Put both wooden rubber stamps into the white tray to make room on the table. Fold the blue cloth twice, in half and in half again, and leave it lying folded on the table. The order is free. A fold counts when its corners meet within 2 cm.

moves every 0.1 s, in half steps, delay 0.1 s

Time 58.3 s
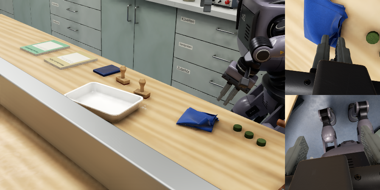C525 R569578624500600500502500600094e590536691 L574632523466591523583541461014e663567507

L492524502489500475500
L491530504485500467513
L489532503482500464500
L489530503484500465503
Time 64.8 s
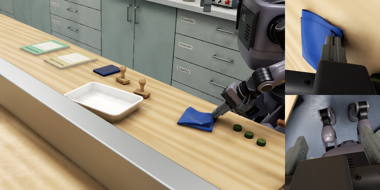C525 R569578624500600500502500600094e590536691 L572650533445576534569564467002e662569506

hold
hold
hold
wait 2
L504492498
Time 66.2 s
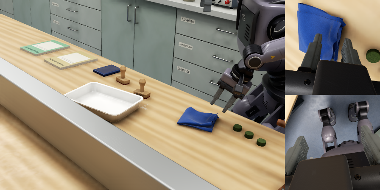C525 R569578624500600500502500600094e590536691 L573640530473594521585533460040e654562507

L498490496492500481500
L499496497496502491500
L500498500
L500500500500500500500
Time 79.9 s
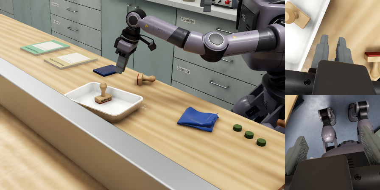C525 R569578624500600500502500600094e590536691 L486632577474596508530500595000e568596555

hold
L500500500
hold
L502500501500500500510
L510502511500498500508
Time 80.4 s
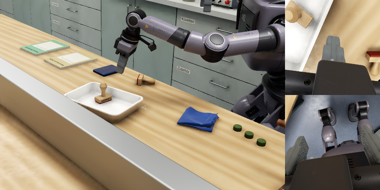C525 R569578624500600500502500600094e590536691 L486632578474596508530500595000e568596555

L519502523500496500523
L533504538500492500500
L546506551501490498537
L553506560501488498500
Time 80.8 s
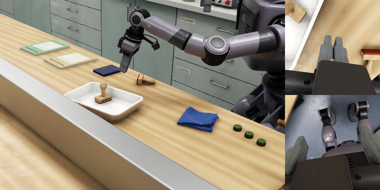C525 R569578624500600500502500600094e590536691 L492632584473596507526500597006e570601552

L554506562500488500540
L555508563500488500537
L555508561501488498531
L553506560501488498500
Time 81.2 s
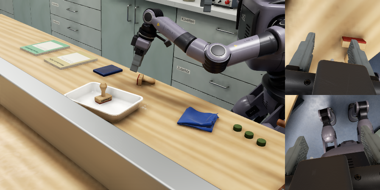C525 R569578624500600500502500600094e590536691 L504634597473596504516500599075e571607553

L547506554501490498507
L535504542500492500500
L524504526
L512502512501498498500
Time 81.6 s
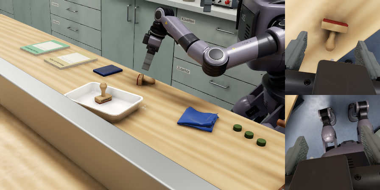C525 R569578624500600500502500600094e590536691 L513635608472596502509501600084e571610556

hold
hold
L494512499501502510500
L488526497502504520497
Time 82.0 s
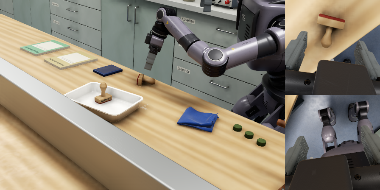C525 R569578624500600500502500600094e590536691 L514635608472596503509500600084e571611555

L481544496502506527500e522528467
L477552496503506530500
L478552498503504523500
L478544501502502513500
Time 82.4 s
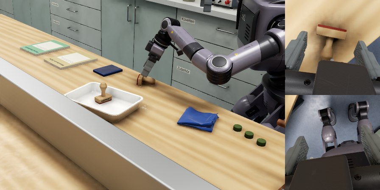C525 R569578624500600500502500600094e590536691 L510645608454589505512500599081e576618549

L483532501501502505500
L487524502
L493512500
hold
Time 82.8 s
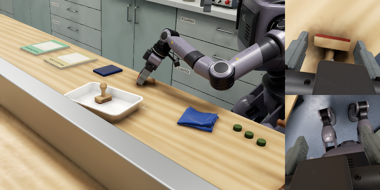C525 R569578624500600500502500600094e590536691 L506651608451587507513500599081e577620550

hold
L500500500500500500460
L500500500500500500460
L500500500500500500460
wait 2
L500500500500500500460
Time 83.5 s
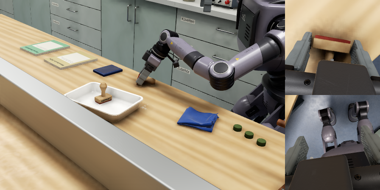C525 R569578624500600500502500600094e590536691 L506651608450587507513500599059e577620550

L500500500500500500490
L500500500500500500490
L500500500500500500490
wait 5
L499478497
L497454493
L490434478
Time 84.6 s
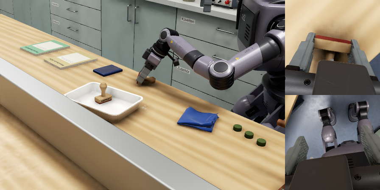C525 R569578624500600500502500600094e590536691 L506647607450587507514500599059e576618549

L481430458500502500500
L469450435500504500500
L461474416500504500500
L458490407500504500500
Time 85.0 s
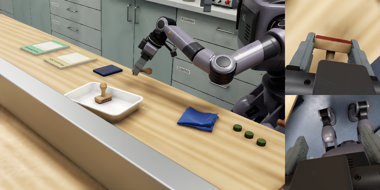C525 R569578624500600500502500600094e590536691 L500636594451587508516500599059e576612543

L455496403500504500500
L457500404500504500500
L458500403499504502500e509480473
L458500403499504502500
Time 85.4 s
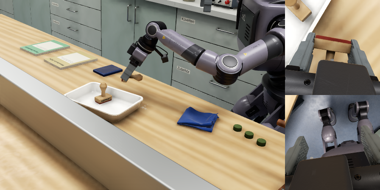C525 R569578624500600500502500600094e590536691 L490635573451587510519500598059e579609537

L455498403499504502500
L456500406500504500500
L459506408500504500500
L468528425
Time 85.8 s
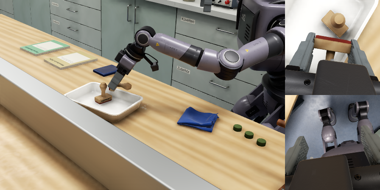C525 R569578624500600500502500600094e590536691 L480636552452587512523499597059e577604538

L476548446497502501500
L486554473
L494550490
L499536497
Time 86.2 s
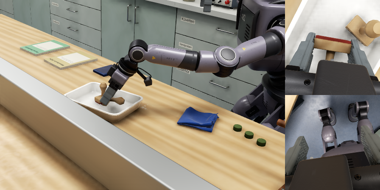C525 R569578624500600500502500600094e590536691 L477647544452587512524500597059e575605541

L500524500
L499510502
hold
hold
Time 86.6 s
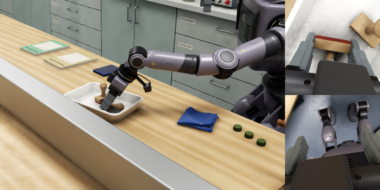C525 R569578624500600500502500600094e590536691 L477650544452587512524500597059e575606542

L500500500500500500510
hold
hold
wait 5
L503486499
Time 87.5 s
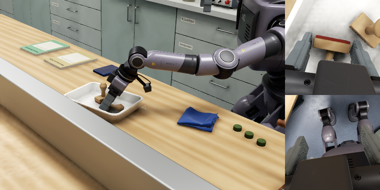C525 R569578624500600500502500600094e590536691 L477650544452587512524500597069e575606542

L504470500
L510446499
L518430501
L527422505
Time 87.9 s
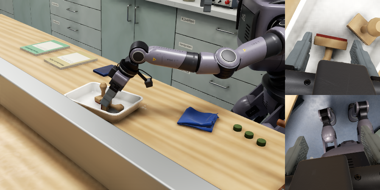C525 R569578624500600500502500600094e590536691 L479641544451587512524500597069e577604538

L539424509
L545430511e525482459
L547436512
L536452510
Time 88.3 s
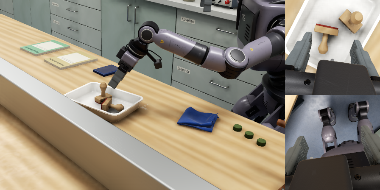C525 R569578624500600500502500600094e590536691 L487625546451586511524501597069e582600529

L521470508
L510488503
hold
L500500500
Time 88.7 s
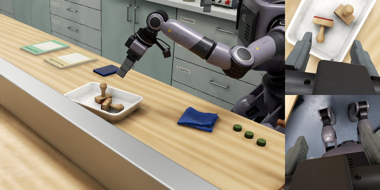C525 R569578624500600500502500600094e590536691 L492619547451587511524501597069e583600527

hold
hold
hold
hold
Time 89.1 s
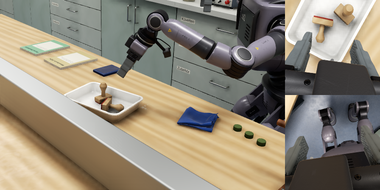C525 R569578624500600500502500600094e590536691 L492619547451587512524500597069e583600528

hold
hold
hold
hold
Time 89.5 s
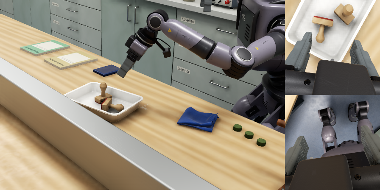C525 R569578624500600500502500600094e590536691 L492619547451587512524500597069e583600528

done
